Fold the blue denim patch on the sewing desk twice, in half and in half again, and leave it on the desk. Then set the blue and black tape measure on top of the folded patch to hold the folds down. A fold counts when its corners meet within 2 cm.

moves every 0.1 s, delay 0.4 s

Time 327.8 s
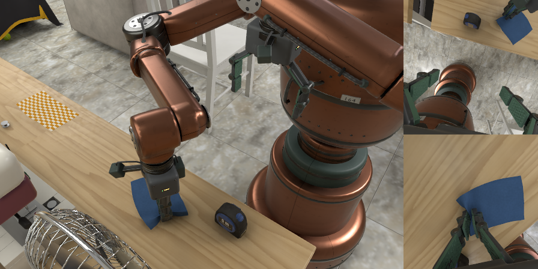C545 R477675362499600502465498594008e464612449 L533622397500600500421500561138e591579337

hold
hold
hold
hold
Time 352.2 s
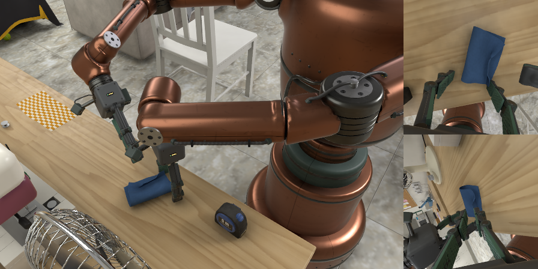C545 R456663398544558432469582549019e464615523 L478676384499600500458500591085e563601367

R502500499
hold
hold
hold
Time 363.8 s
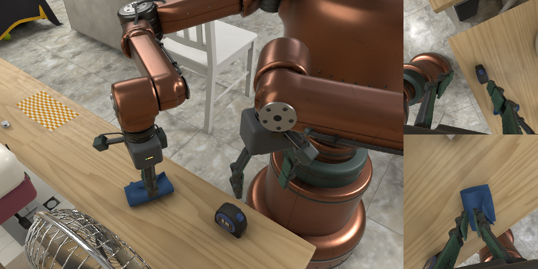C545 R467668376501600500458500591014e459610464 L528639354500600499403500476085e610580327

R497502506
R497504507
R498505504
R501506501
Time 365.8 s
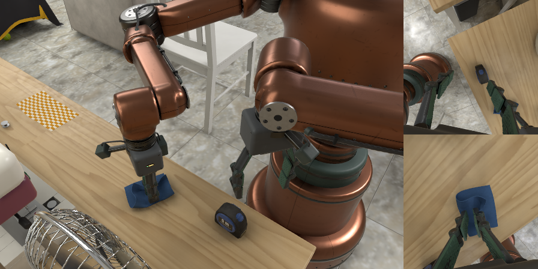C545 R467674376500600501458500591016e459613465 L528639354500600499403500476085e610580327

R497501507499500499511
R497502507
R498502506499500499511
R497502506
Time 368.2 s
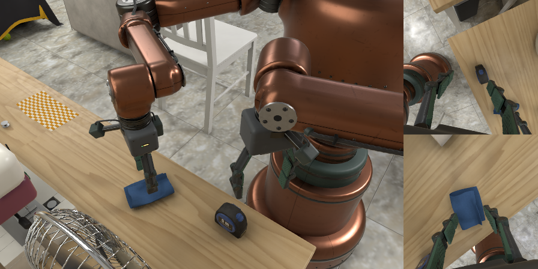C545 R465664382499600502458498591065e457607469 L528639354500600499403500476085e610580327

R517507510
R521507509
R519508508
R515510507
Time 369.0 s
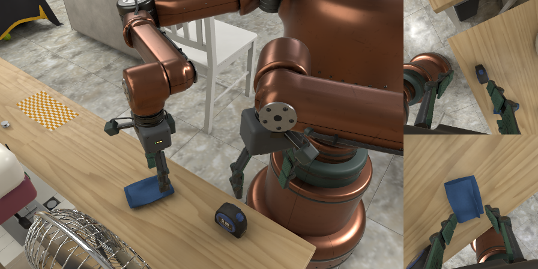C545 R472668386500600499458501591071e457609474 L528639354500600499403500476085e610580327

R500509501
R500509502
R500508502
R500506501
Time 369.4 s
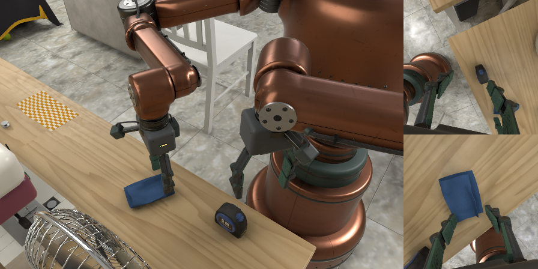C545 R473672387500600499458501591071e457611475 L528639354500600499403500476085e610580327

hold
hold
R500498501
R500492501
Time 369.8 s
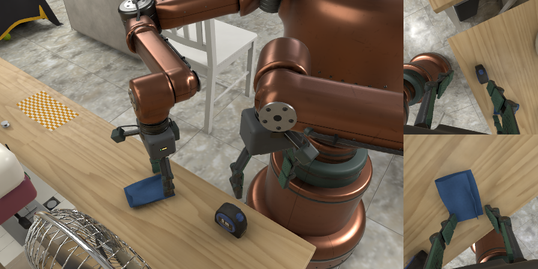C545 R473675387501600499458501591072e457612476 L528639354500600499403500476085e610580327

R500484500
R499479497
R491481494
R481486490
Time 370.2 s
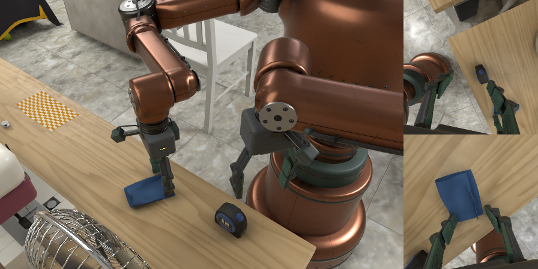C545 R473674387501600499458501591071e457612476 L528639354500600499403500476085e610580327

R471492486
R466497484
R466500484
R470503485
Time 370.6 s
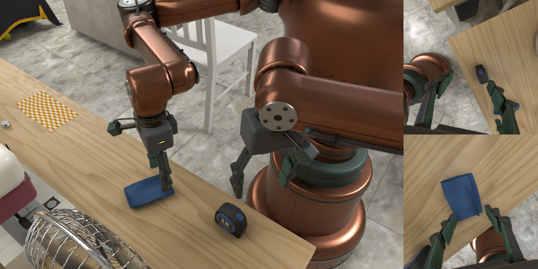C545 R470668385500600499458501591071e457609474 L528639354500600499403500476085e610580327

R478505489
R486507493
R493509497
R497510499
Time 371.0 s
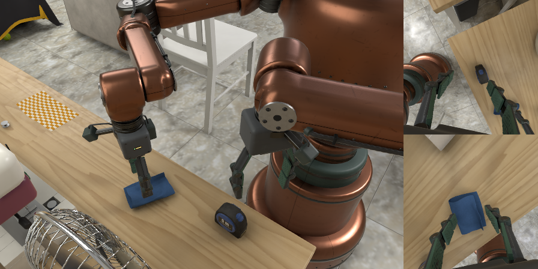C545 R459667380501600500458501591071e457609469 L528639354500600499403500476085e610580327

R499510501
R500509502
R500509502
R500508502
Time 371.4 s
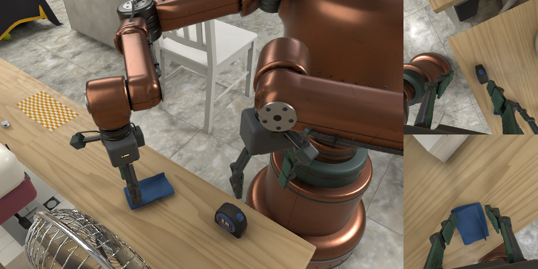C545 R455670378501600499458501591071e458610468 L528639354500600499403500476085e610580327

R500507501
R500506501
hold
hold
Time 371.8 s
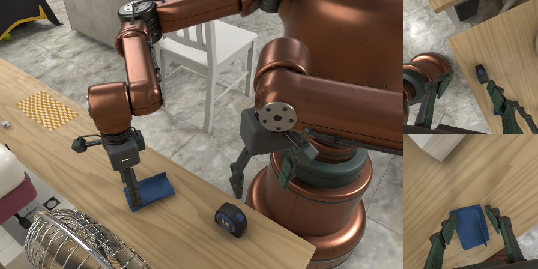C545 R455674378501600499458501591071e458612468 L528639354500600499403500476085e610580327

hold
R500498501
R500492501
R500485501
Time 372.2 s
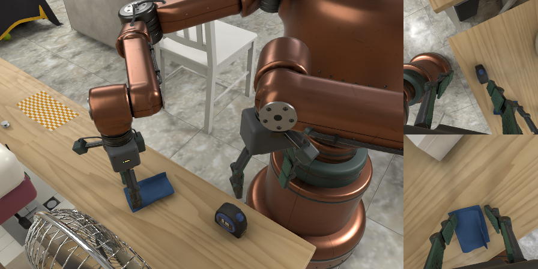C545 R455675378501600498458502591071e458612469 L528639354500600499403500476085e610580327

R501480500501501500506e498487499
R502481500500506500500
R503485500500511500510
R505489501500515500500
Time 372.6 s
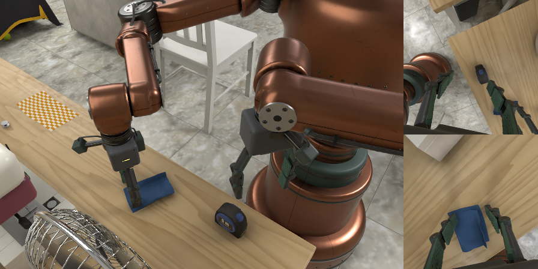C545 R454673379501600499458501591072e458611469 L528639354500600499403500476085e610580327

R505492501500518500505
R506494501501520500500
R506497501501521500505
R506498500500521499500
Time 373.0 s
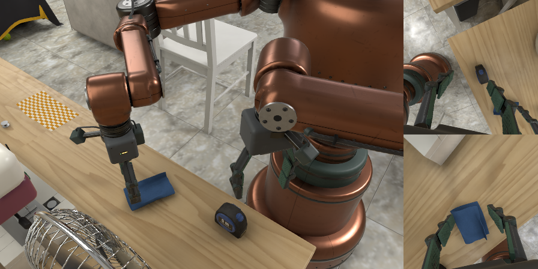C545 R455667379500600499468501595083e457608469 L528639354500600499403500476085e610580327

R506499501500522500505
R506500501500523500500
R506500501500523500506
R506501501500524500500
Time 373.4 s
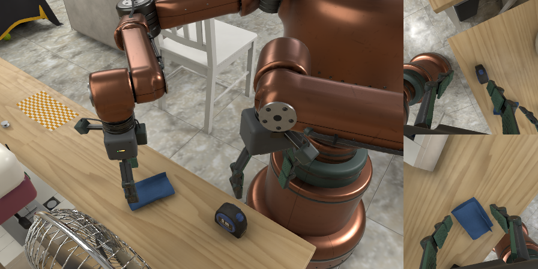C545 R457666379500600499492501600094e457608469 L528639354500600499403500476085e610580327

R506502501500524500506
R507503500500524500500
R507504500500524500504
R506505500500524500500
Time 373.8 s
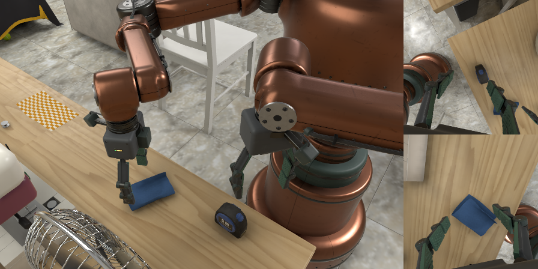C545 R459666379500600499521501598106e457609469 L528639354500600499403500476085e610580327

R506505501500524500505
R506505501500523500500e501502500
R507504500500522500506
R506505500500522500500
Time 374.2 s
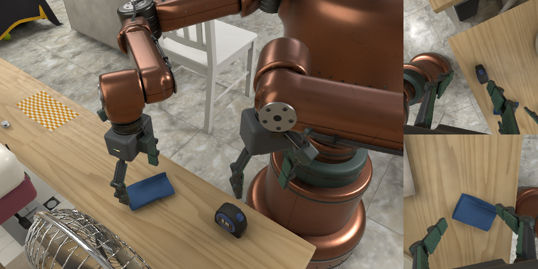C545 R461667379500600499549501587116e458611469 L528639354500600499403500476085e610580327

R506505501500521499500
R505506501500520499500
R505505501500519500500
R504504500500516500500
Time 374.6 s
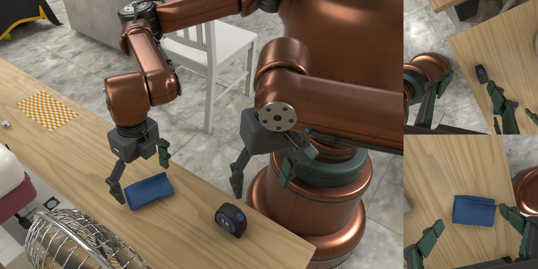C545 R464669379500600499571501570128e458612469 L528639354500600499403500476085e610580327

R505502498500511501500e504513496
R505501496500508501500e516548488
R503502500500507500500e525568486
R501503504501506499500
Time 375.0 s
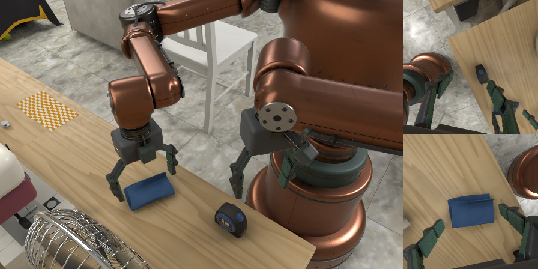C545 R465671380500600499586500551128e459614469 L528639354500600499403500476085e610580327

Re511526496
R499500502
hold
hold
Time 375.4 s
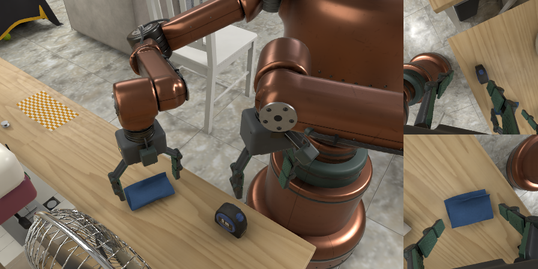C545 R466672379500600499590500543128e465631466 L528639354500600499403500476085e610580327

hold
R499505501500498500500
R498510501500497500500e497497505
R498515501e496495507
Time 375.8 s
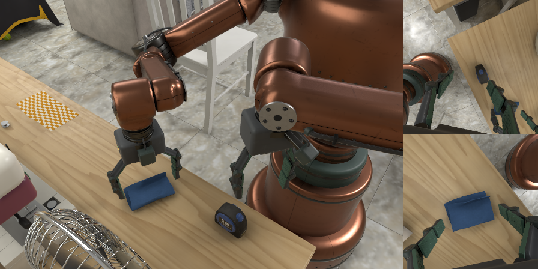C545 R466672380500600500591500542128e465633465 L528639354500600499403500476085e610580327

R499514500
R500512500
R501509500e500501503
R501507500
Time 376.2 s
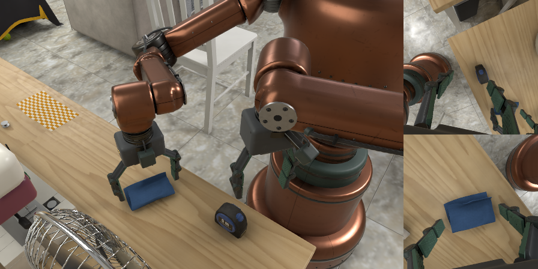C545 R465674380500600500590500544128e465633465 L528639354500600499403500476085e610580327

R500504500
hold
hold
R501500501500500500495
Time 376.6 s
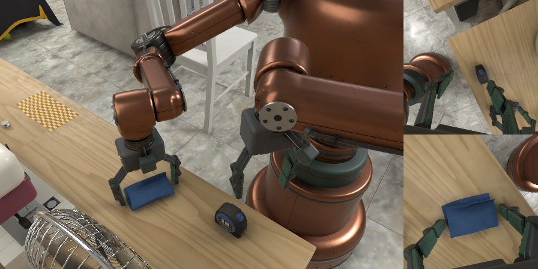C545 R465679380500600500589500545128e465632467 L528639354500600499403500476085e610580327

R501500500500500500490
R500499500
R500500500500500500490
hold
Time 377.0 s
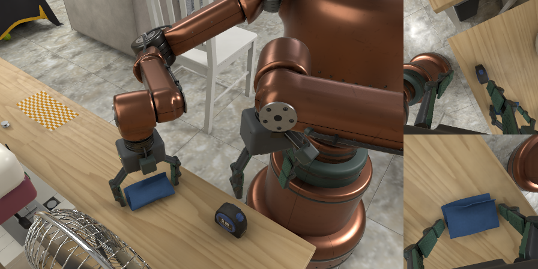C545 R465679380500600500590500545127e465632467 L528639354500600499403500476085e610580327

R500501501500500500490
R500501501
R500501501500500500490
R501502501
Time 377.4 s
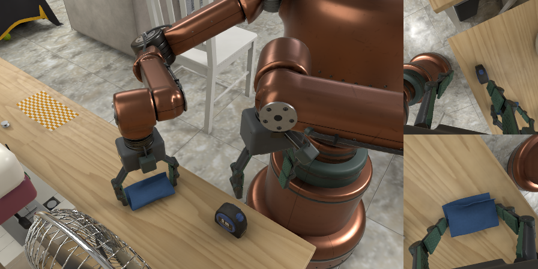C545 R465677380500600500590500545113e464632467 L528639354500600499403500476085e610580327

R501501501500500500490
hold
R500501500500500500490
R500502500
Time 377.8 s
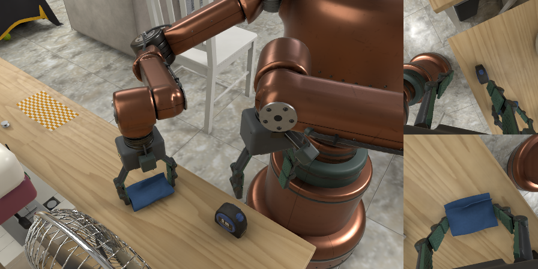C545 R465677380500600500590500545102e464632467 L528639354500600499403500476085e610580327

R500501500500500500490
hold
hold
hold
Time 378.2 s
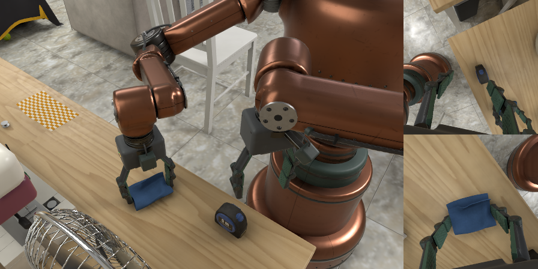C545 R465676380500600500590500545092e464631467 L528639354500600499403500476085e610580327

R500501501500500500510
R500501501500500500521
hold
R500501500500500500522
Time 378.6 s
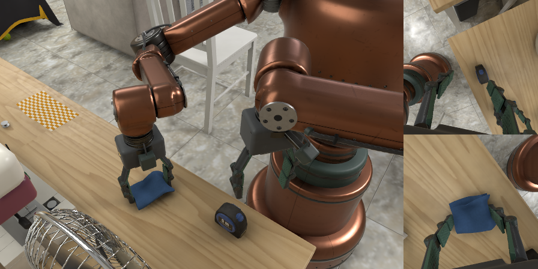C545 R465676380500600500590500545086e464631467 L528639354500600499403500476085e610580327

R501501500
R501501500500500500507
R501497500
R500491501500500500497
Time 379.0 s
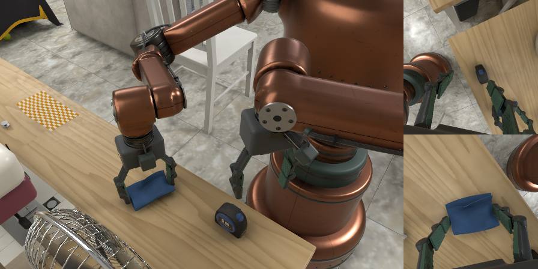C545 R465676380500600500590500545109e464631467 L528639354500600499403500476085e610580327

R500485501
R500482500500500500486e494484500
R502482497e492477498
R502483494500500500475e492475496
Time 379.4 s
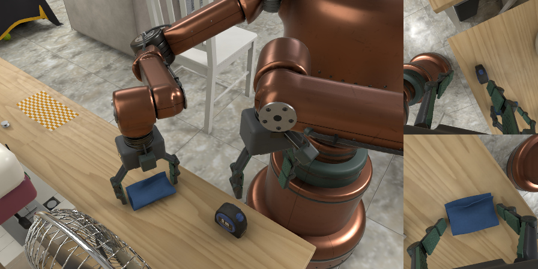C545 R465676380500600500590500545120e464632467 L528639354500600499403500476085e610580327

R505487492
R505490491500500500476e502498489
R505494491
R504497491500500500479
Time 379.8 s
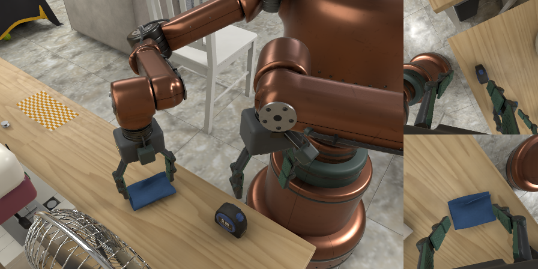C545 R466670379500600500589500545096e462625466 L528639354500600499403500476085e610580327

R503499493
R503500496
hold
R501500499
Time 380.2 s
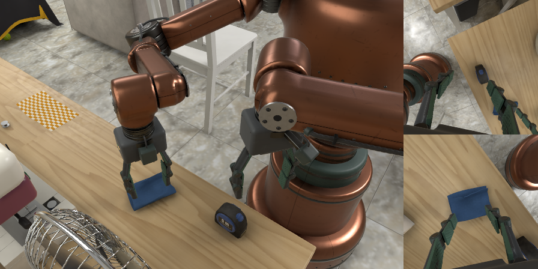C545 R467667376500600500589500545067e462624463 L528639354500600499403500476085e610580327

hold
hold
hold
R502502501500498500512
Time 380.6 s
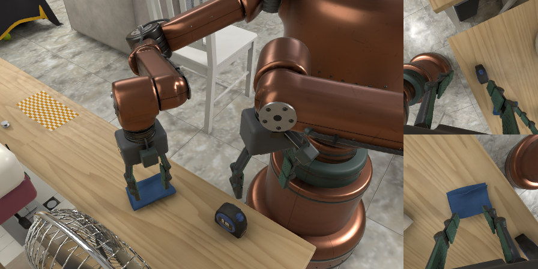C545 R468667375500600500590500545060e463624461 L528639354500600499403500476085e610580327

R503505501500497500522
R502508501e499500504
R501510501
R500511500
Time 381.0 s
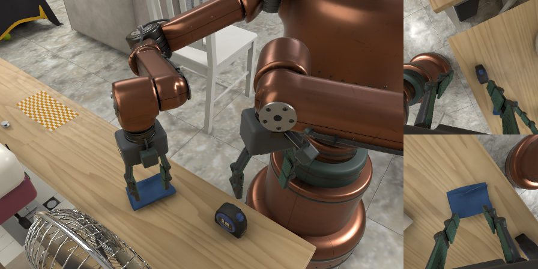C545 R468667374500600500589500545062e463624461 L528639354500600499403500476085e610580327

R500512500
R500511500
R501510501
R501509501
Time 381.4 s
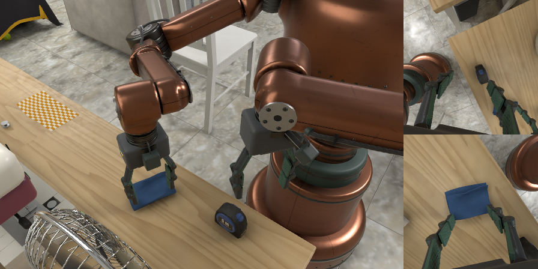C545 R468671375500600500588500547082e463625462 L528639354500600499403500476085e610580327

R500507501
R500504500
hold
hold
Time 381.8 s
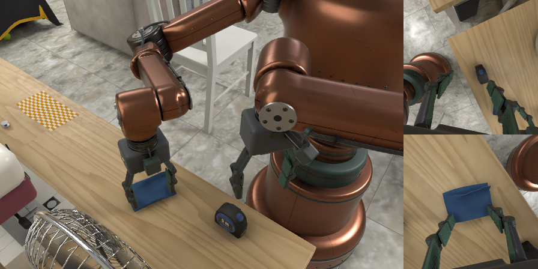C545 R469674375500600500588500547082e464627462 L528639354500600499403500476085e610580327

R500502500500500500495
hold
hold
hold
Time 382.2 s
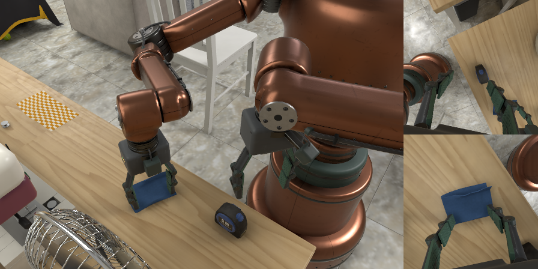C545 R468675375500600500588500547082e464627462 L528639354500600499403500476085e610580327

R500502501500500500496
hold
hold
hold
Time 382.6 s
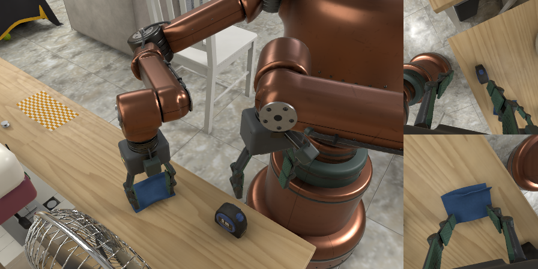C545 R468675375500600500588500547077e464627462 L528639354500600499403500476085e610580327

R501502500500500500495
hold
hold
hold
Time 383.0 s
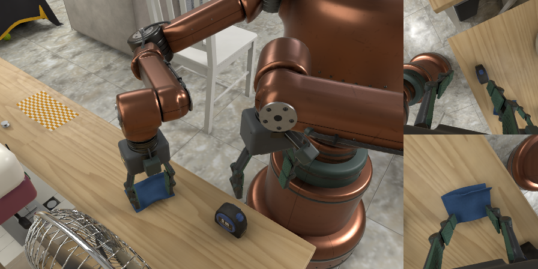C545 R468675375500600499588500547074e464627463 L528639354500600499403500476085e610580327

R501502501501500500496
hold
hold
hold
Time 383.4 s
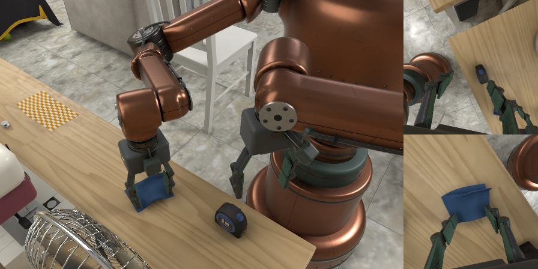C545 R468674375500600499588500547069e464627463 L528639354500600499403500476085e610580327

R500502501500500500496
hold
hold
hold
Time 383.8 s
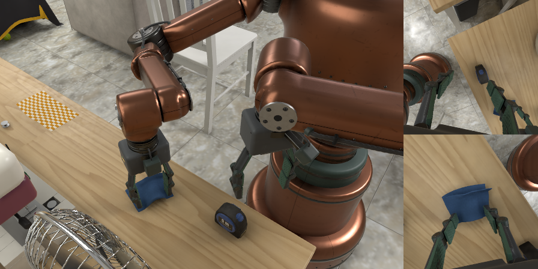C545 R468674375500600500588500547065e464627462 L528639354500600499403500476085e610580327

R500502501500500500495
hold
R501502501
hold
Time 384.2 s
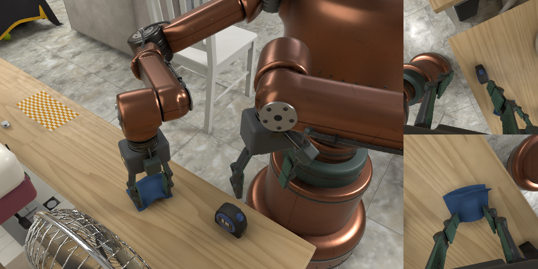C545 R468674375500600500588500547062e464627462 L528639354500600499403500476085e610580327

hold
hold
R501502501501500500495
hold
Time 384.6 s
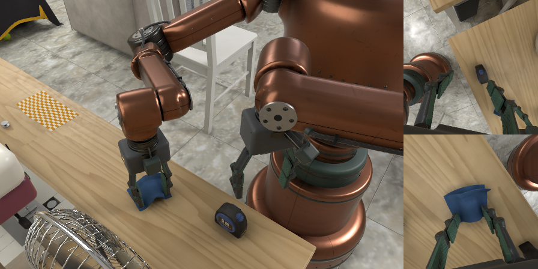C545 R468674375500600499588500547057e464627463 L528639354500600499403500476085e610580327

hold
hold
R500502500500500500495
hold
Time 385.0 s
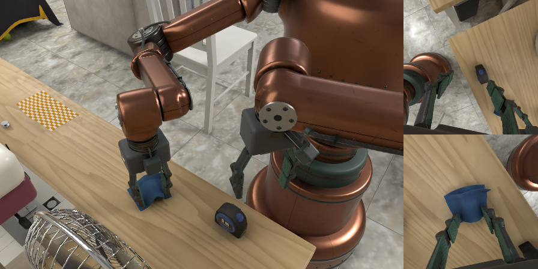C545 R469674375500600500588500547052e464627462 L528639354500600499403500476085e610580327

hold
R501502501
hold
hold
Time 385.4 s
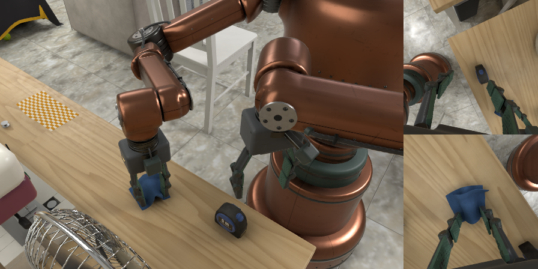C545 R468674375500600500588500547047e464627462 L528639354500600499403500476085e610580327

hold
hold
hold
hold
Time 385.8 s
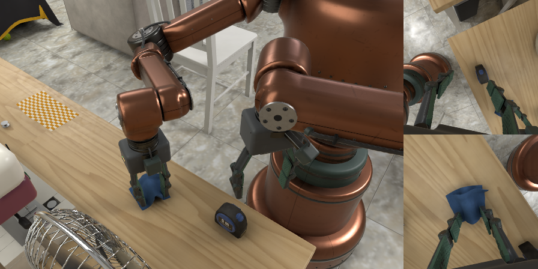C545 R469674375500600500588500547047e464627462 L528639354500600499403500476085e610580327

hold
hold
hold
hold
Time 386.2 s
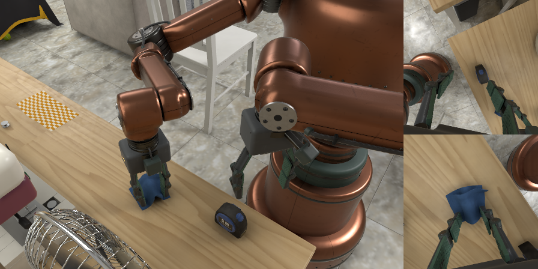C545 R469674375500600500588500547047e464627462 L528639354500600499403500476085e610580327

hold
hold
hold
hold
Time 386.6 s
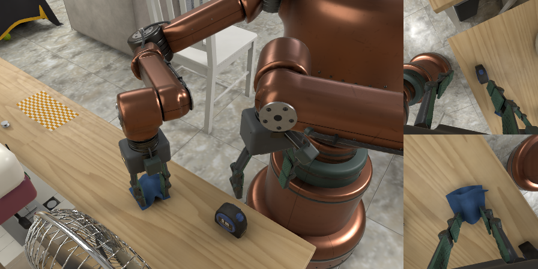C545 R469674375500600500588500547047e464627462 L528639354500600499403500476085e610580327

hold
hold
hold
hold
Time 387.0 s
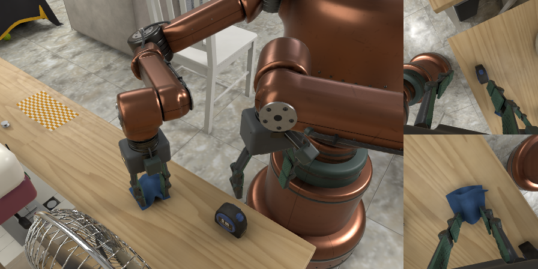C545 R469674375500600500588500547047e464627462 L528639354500600499403500476085e610580327

hold
hold
hold
hold
